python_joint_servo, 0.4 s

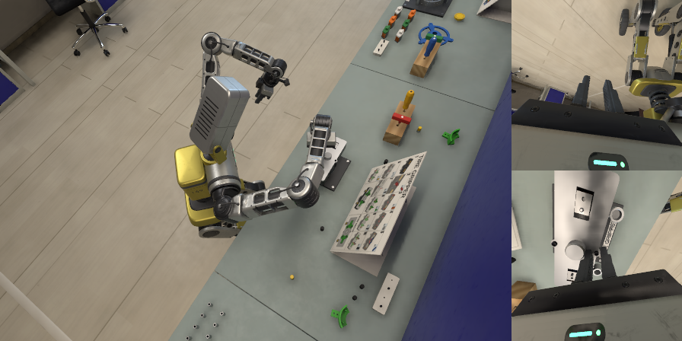R joints 115 15 -104 82 -65 86 171, 462 -31 117, 0 0 -100, -95 31 0, 15. L joints -20 134 21 114 -43 100 18, 273 319 144, -51 13 -85, -25 -97 0, 26. Torso joints 302. Base. Camera 196 -696 1316, -1 48 -88, 97 -22 -13
right.servo_j([2.010, 0.262, -1.822, 1.436, -1.132, 1.506, 2.990])
right.gripper.move(0.015)
left.servo_j([-0.355, 2.339, 0.371, 1.992, -0.753, 1.750, 0.318])
left.gripper.move(0.026)
torso.move(0.302)
base.move(0.000, 0.000, 0.000)

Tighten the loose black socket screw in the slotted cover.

right.servo_j([1.998, 0.265, -1.755, 1.408, -1.151, 1.574, 2.585])
